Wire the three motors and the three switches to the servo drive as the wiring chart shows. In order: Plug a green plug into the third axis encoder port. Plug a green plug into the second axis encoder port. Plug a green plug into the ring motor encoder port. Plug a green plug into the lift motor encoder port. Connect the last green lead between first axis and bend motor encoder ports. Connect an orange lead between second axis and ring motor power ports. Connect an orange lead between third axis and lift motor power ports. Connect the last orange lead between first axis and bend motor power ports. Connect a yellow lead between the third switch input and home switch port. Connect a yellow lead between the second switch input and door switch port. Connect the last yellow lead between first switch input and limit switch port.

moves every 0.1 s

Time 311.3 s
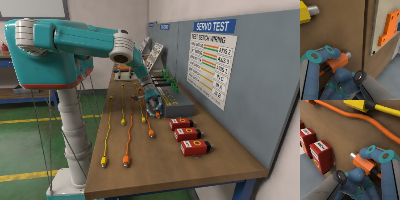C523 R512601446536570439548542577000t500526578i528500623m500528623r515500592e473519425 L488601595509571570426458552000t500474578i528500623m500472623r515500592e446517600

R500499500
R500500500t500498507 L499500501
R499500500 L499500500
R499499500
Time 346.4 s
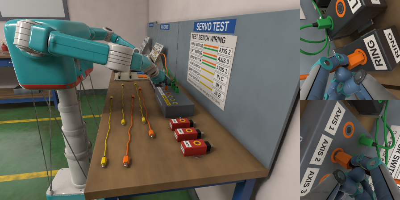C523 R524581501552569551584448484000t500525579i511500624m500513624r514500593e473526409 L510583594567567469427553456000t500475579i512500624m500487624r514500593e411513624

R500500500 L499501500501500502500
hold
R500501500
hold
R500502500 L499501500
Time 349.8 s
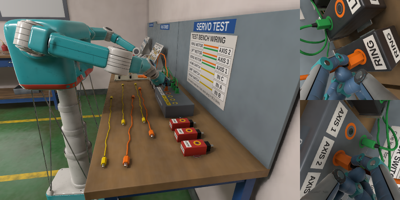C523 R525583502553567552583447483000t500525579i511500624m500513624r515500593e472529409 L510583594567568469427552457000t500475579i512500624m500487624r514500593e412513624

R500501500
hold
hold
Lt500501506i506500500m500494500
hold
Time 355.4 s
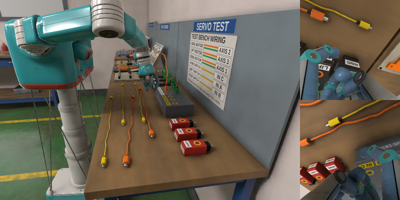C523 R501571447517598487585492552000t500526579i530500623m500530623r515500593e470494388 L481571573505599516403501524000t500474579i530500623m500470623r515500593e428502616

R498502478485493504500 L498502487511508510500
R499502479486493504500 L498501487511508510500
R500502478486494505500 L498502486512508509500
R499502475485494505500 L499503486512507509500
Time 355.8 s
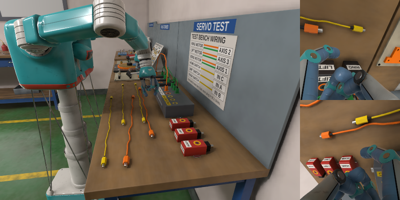C523 R501573436513594467579510560000t500526580i530500623m500530623r515500593e471493391 L481573568494594533408482534000t500474579i530500623m500470623r515500593e440504608

R500503474485494504500 L499504486512507510500
R501505474485494504500 L499504485512507510500
R501507473485494505500e502502506 L500506485512507510500e525502469
R501508472486494505500 L500509486512507510500e524497466
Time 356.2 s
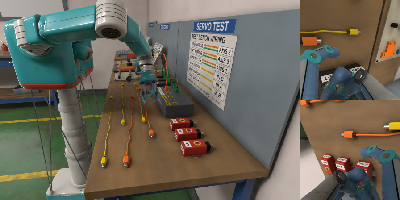C523 R502576424511585448572530563000t500526579i530500623m500530623r515500593e472494393 L481576562484585551416461539000t500474579i530500623m500470623r515500593e451507595

R502511472486494504500 L500512487511507509500e521499465
R502515472486494504500 L500515486511508509500e520504462
R502520473487494504500 L501521486510507509500e519505458
R501528472489495504500 L500527486509506508500e516508457
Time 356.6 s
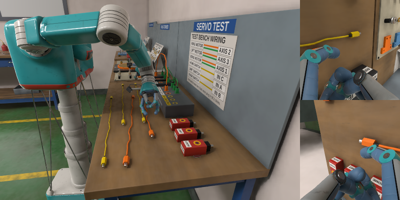C523 R503584411511573433564547561000t500526579i530500623m500530623r515500593e473499395 L481584556479573565427443539000t500474579i530500623m500470623r515500593e461508578

R502529477493497502500 L501527489505504504500e511509466
R501528484 L500527494
R499524491 L499524498
R500516496500499500500 L500517499
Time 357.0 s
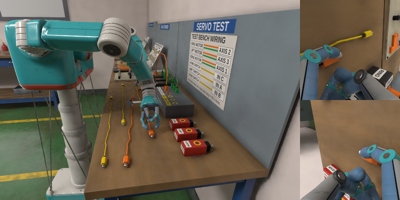C523 R504596405511571430562550560000t500526579i530500623m500530623r515500593e473508394 L482596554479570568430441539000t500474579i530500623m500470623r515500593e464513568

R500509499 L500508499
hold
R499498500
hold
L499499500
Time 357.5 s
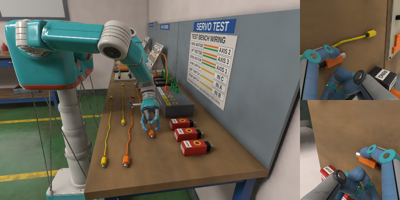C523 R504597404511571430561550561000t500526579i530500623m500530623r515500593e473510395 L482597554479570568430441539000t500474579i530500623m500470623r515500593e464515567

hold
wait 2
R499499500500501500500 L499499500501501500500
R498501501 L499501501
R497503502 L498502501501501500500
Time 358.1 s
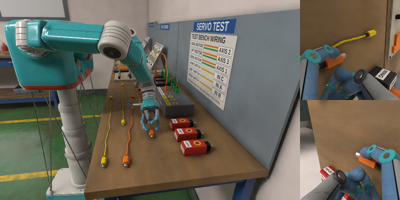C523 R504598405511571430562550560000t500526579i530500623m500530623r515500593e473510395 L482598554479570569430440540000t500474579i530500623m500470623r515500593e464516567

R498504501 L498503501500501500500
R498504500 L499504500500501500500
R499505500 L499505500
R499504500 L499504500
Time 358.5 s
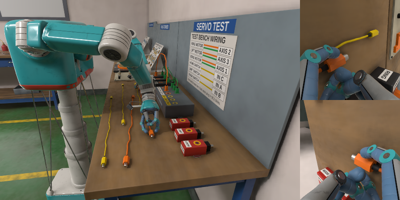C523 R503600405511571430562550560000t500526579i530500623m500530623r515500593e473512396 L481600554480570569431440540000t500474579i530500623m500470623r515500593e464517567

R499502500 L499502500
R499501500 L498501499
hold
hold
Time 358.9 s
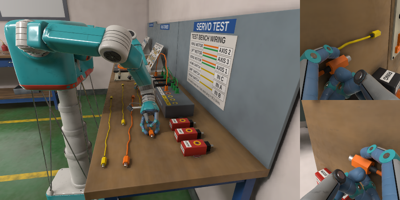C523 R503602405511571430562550560000t500526579i530500623m500530623r515500593e473513396 L481601554480570569431440540000t500474579i530500623m500470623r515500593e464518566

R499499501 L500499500
R499500501
L499500500
R499500500
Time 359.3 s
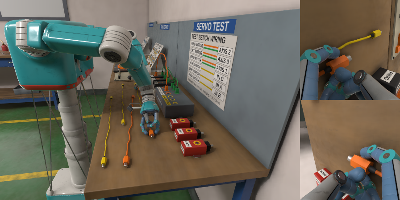C523 R503602405511571430562550560000t500526579i530500623m500530623r515500593e473513396 L481601554480570569431440540000t500474579i530500623m500470623r515500593e464518566

L499500500
hold
R499499500
hold
L499499500
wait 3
Ri494500502m500494502
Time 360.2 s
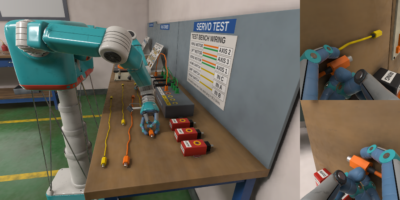C523 R503602405511571430562550560000t500526579i530500623m500530623r515500593e473514396 L481602554480570569431440540000t500474579i530500623m500470623r515500592e464519566

hold
Ri494500502m500494502
Ri491500499m500492500
Ri490500498m500490499
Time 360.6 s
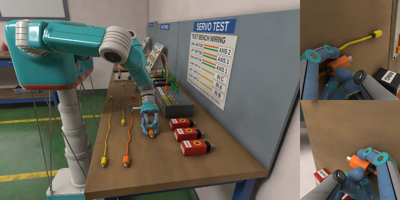C523 R503602405511571430562550560000t500526579i523500626m500524625r515500593e473514396 L481602554480570569431440540000t500474579i530500623m500470623r515500593e464519566

Ri489500498m500489498
Ri489500497m500489497
Ri488500496
hold
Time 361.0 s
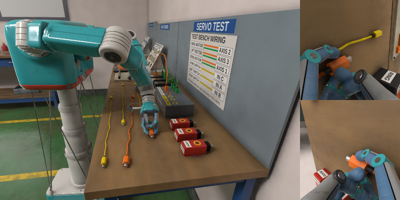C523 R503602405511571430562550560000t500526579i521500626m500522626r515500593e473514396 L481602554480570569431440540000t500474579i530500623m500470623r515500593e464519566

hold
Ri487500496m500488496
Ri489500497m500489498
Rm500489497
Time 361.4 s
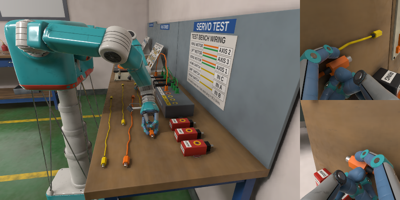C523 R503602405511571430562550560000t500526579i519500626m500523627r515500593e473514396 L481602554480570569431440540000t500474579i530500623m500470623r515500593e464519566

Rm500488497
Ri492500497m500486496
Rm500486495
Ri493501498
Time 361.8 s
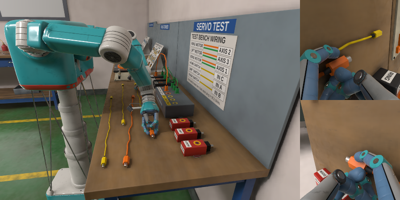C523 R503602405511571430562550560000t500526580i518500626m500523628r515500593e473514396 L481602554480570569431440540000t500474579i530500623m500470623r515500593e464519566

hold
hold
Li494500502m500506502
hold
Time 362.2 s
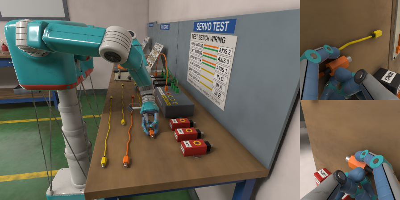C523 R503602405511571430562550560000t500526579i520500626m500522627r515500593e473514396 L481602554480570569431440540000t500474579i529500624m500471624r515500592e464519566

Li494500502m500506502
Li491500499m500508499
Li490500498m500510499
Li491500498m500510498
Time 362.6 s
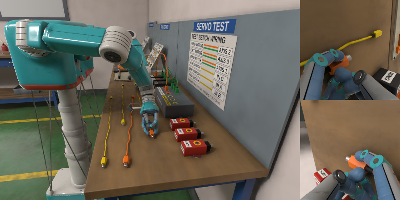C523 R503602405511571430562550560000t500526579i520500627m500522627r515500593e473514396 L481602554480570569431440540000t500474579i520500625m500479625r515500593e464519566

Li489500497m500510498
Li489500496m500511496
Li489500496m500512496
Lm500512495
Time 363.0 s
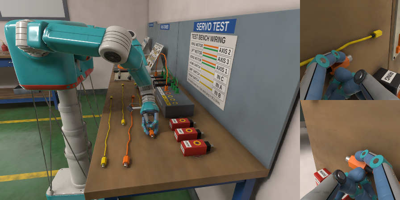C523 R503602405511571430562550560000t500526579i520500627m500522627r515500593e473514396 L481602554480570569431440540000t500474579i519500625m500481625r515500593e464519566

hold
hold
Li489500497
Li488500496m500513495
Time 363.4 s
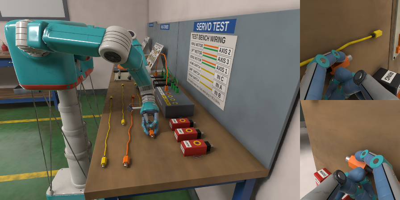C523 R503602405511571430562550560000t500526579i520500627m500522627r515500593e473514396 L481602554480570569431440540000t500474579i519500626m500482625r515500593e464519566

hold
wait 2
Li488500495
hold
hold
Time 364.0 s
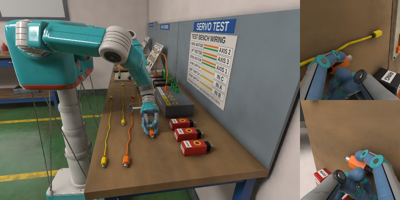C523 R503602405511571430562550560000t500526579i520500627m500522627r515500593e473514396 L481602554480570569431440540000t500474579i519500626m500482625r515500592e464519566

hold
Li499500500m500498500
Li499500500m500496500
Li499500500m500495500
hold
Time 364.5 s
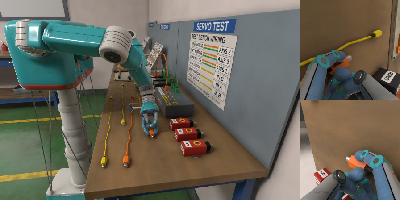C523 R503602405511571430562550560000t500526579i520500627m500522627r515500593e473514396 L481602554480570569431440540000t500474579i519500626m500479625r515500593e464519566

hold
L500499500i498500499m500499501
hold
hold
hold
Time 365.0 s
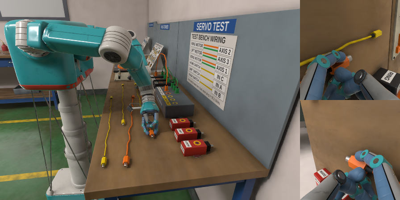C523 R503602405511571430562550560000t500526579i520500627m500522627r515500593e473514396 L481602554480570569431440540000t500474579i518500626m500478626r515500593e464519566

hold
L499500500
hold
hold
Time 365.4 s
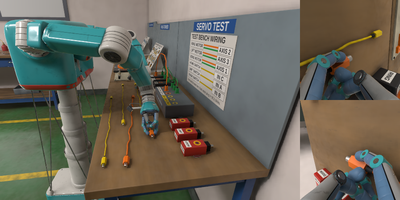C523 R503602405511571430562550560000t500526579i520500627m500522627r515500593e473514396 L481602554480570569431440540000t500474579i518500626m500478626r515500593e464519566

L500501499
hold
L499499500i500500501m500503500
Lm500504500
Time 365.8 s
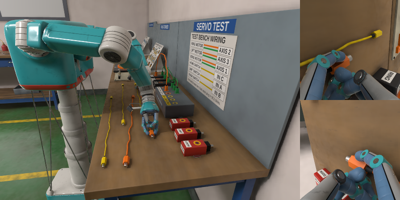C523 R503602405511571430562550560000t500526579i520500627m500522627r515500592e473514396 L481602554480570569431440540000t500474579i520500626m500479626r515500593e464519566

Lm500505499
Li498500499m500505499
Li496500498
Li495500497m500504498
Li502500500m500496500
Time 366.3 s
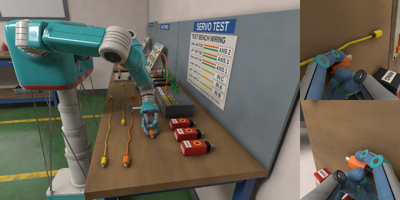C523 R503602405511571430562550560000t500526579i520500627m500522627r515500593e473514396 L481602554480570569431440540000t500474579i520500626m500481626r515500593e464519566

Li504500501m500493501
Li505500502m500490501
Li505500502m500490501
Lm500496500
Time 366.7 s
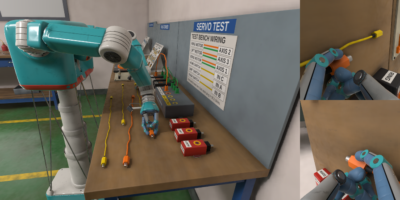C523 R503602405511571430562550560000t500526579i520500627m500522627r515500593e473514396 L481602554480570569431440540000t500474579i525500628m500474626r515500593e464519566

Li499500500m500501501
L500498500i497500499m500505501
Lm500506501
Lm500506500
Li498500499m500504499
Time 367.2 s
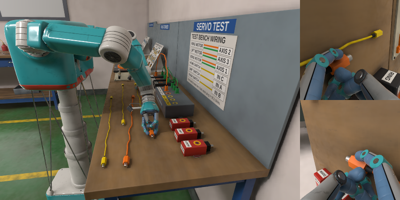C523 R503602405511571430562550560000t500526579i520500627m500522627r515500593e473514396 L481602554480570569431440540000t500474579i524500627m500478627r515500592e464519566

Li496500499m500502498
Li495500498m500498499
Li493500498m500495499
Li493500497m500496499
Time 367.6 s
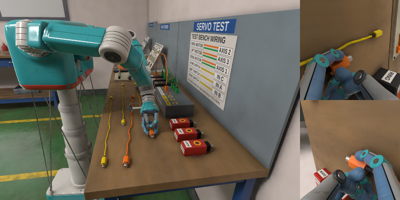C523 R503602405511571430562550560000t500526579i520500627m500522627r515500593e473514396 L481602554480570569431440540000t500474579i521500626m500476626r515500593e464519566

Li495500498
hold
hold
L499499500
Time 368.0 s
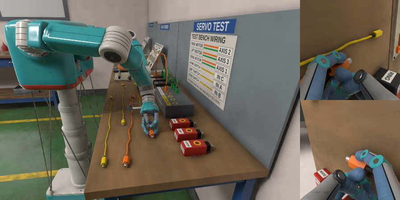C523 R503602405511571430562550560000t500526579i520500627m500522627r515500593e473514396 L481602554480570569431440540000t500474579i517500625m500473625r515500593e464519566

hold
hold
L498500500
L498500499
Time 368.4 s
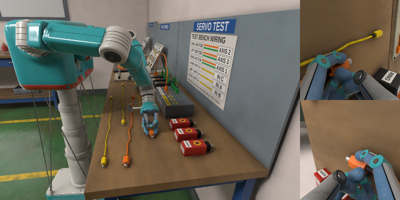C523 R503602405511571430562550560000t500526579i520500627m500522627r515500593e473514396 L481602554480570569430440540000t500474579i517500625m500474625r515500593e464519566

Li507500503m500505501
L498500499i510500504m500506501
L499499500i512500503m500506501
Li509500502m500507501
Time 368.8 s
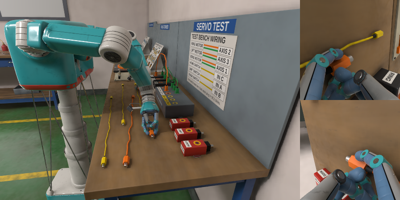C523 R503602405511571430562550560000t500526579i520500627m500522627r515500592e473514396 L481602554480570569431440540000t500474579i524500628m500478626r515500593e464519566

Li501500500m500502500
Li498500500m500499500
Li497500499m500498499
hold
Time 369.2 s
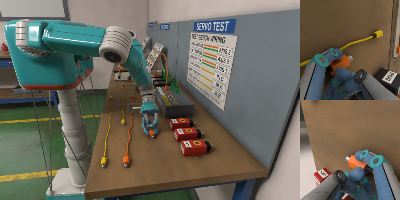C523 R503602405511571430562550560000t500526579i520500627m500522627r515500593e473514396 L481602554480570569431440540000t500474579i524500627m500478627r515500593e464519566

Lm500499499
Li493500497m500494499
Li486500495m500512496
Li486500495
